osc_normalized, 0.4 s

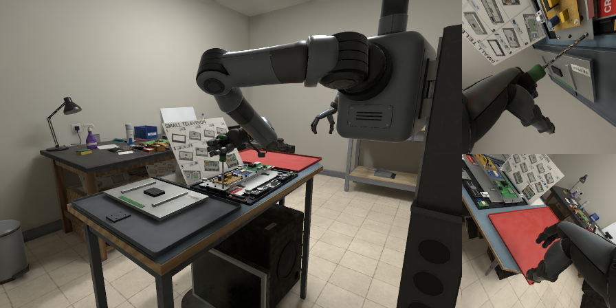R 446 -535 185, 0 0 -100, 86 51 0, 63, tips 16 7 123, 27 86 125, 6 86 125, -16 86 121. L 522 241 179, 3 98 -20, -97 8 24, 29, tips 17 6 124, 24 -40 68, 6 -39 65, -13 -38 59. Base. Camera -131 809 370, 67 -71 -22, -73 -69 -1

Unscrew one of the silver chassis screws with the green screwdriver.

[0.000, 0.000, 0.000, 0.000, 0.000, 0.000, -0.29, 0.000, 0.000, 0.000, 0.000, 0.000, 0.000, 0.000, 0.000, 0.000, 0.000, 0.000, 0.000, -0.111, -0.009, 0.004, 0.002, -0.005, 0.465, 0.36, 0.000, 0.000, 0.000, 0.000, 0.000, 0.000, 0.000, -0.015, 0.029, 0.000, 0.010, 0.007, 0.000, 0.000, 0.000]
